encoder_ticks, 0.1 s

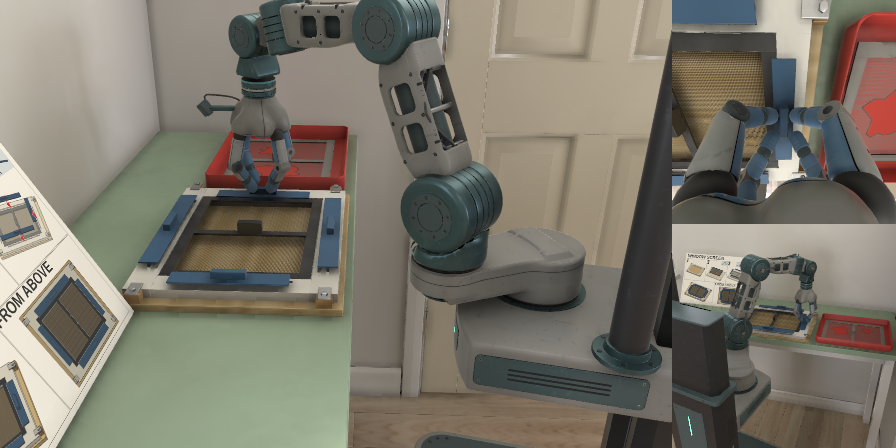R joints -35 60 17 89 2 74 94, 554 -83 38, 0 -1 -100, -53 -85 1, 29, tips 0 -24 157, 24 0 157, 0 24 157, -23 0 157. Torso joints 428. Base. Camera 130 1011 487, 23 -88 -42, -97 -25 1
1652,2735,2240,3059,2074,2886,3121,29,0,-24,157,24,0,157,0,24,157,-23,0,157,428,0,0,2048

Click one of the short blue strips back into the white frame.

1636,2743,2194,3066,2067,2898,3141,39,0,-29,157,29,0,157,0,29,157,-29,0,157,428,0,0,2048
